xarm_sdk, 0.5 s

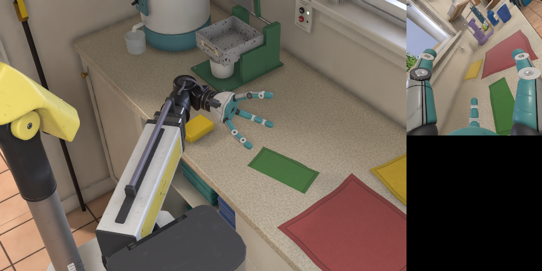R 147 -467 1106, -91 -41 -9, -3 26 -96, 142, tips 0 -82 147, 71 41 147, -71 41 146. Camera -737 270 2114, 63 -39 -67, -57 -82 -6
arm.set_servo_cartesian([147.4, -467.4, 1105.7, -95.1, -14.6, 115.7])
arm.set_gripper_position(850)
arm.move_thumb(0.0, -82.3, 147.1)
arm.move_index(71.0, 40.7, 146.8)
arm.move_middle(-70.6, 40.6, 146.5)

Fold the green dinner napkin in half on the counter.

finish()
